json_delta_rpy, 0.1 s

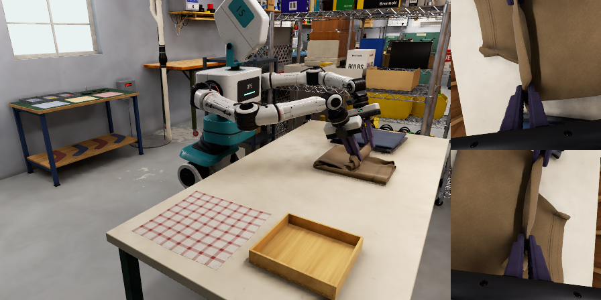R 667 -86 46, 37 32 -87, 93 -4 37, 8. L 681 90 47, 36 -19 -91, -92 5 -38, 9. Base. Camera 881 -1313 499, -52 78 -34, 84 55 -2

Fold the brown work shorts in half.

{"right": {"position": {"x": 1.2, "y": -0.1, "z": 0.9}, "grip": 0.38}, "left": {"position": {"x": 1.3, "y": -0.5, "z": 0.6}, "grip": 0.39}}
